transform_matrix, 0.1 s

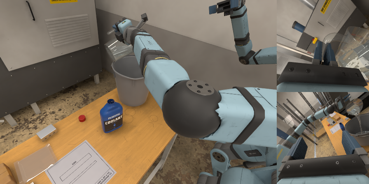R 565 -162 598, 19 98 -7, 88 -20 -43, 94. L 874 263 495, 97 -23 -3, -11 -38 -92, 9. Camera 353 743 703, 46 -61 -65, -76 -65 8
right matrix: 0.436 0.881 0.186 0.565 -0.018 -0.198 0.980 -0.162 0.900 -0.431 -0.070 0.598; gripper: 0.094
left matrix: -0.201 -0.115 0.973 0.874 -0.895 -0.383 -0.230 0.263 0.399 -0.917 -0.025 0.495; gripper: 0.009

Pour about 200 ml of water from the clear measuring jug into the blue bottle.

right matrix: 0.436 0.881 0.186 0.565 -0.019 -0.197 0.980 -0.162 0.900 -0.431 -0.069 0.599
left matrix: -0.204 -0.107 0.973 0.872 -0.905 -0.358 -0.229 0.259 0.373 -0.928 -0.024 0.496; gripper: 0.000
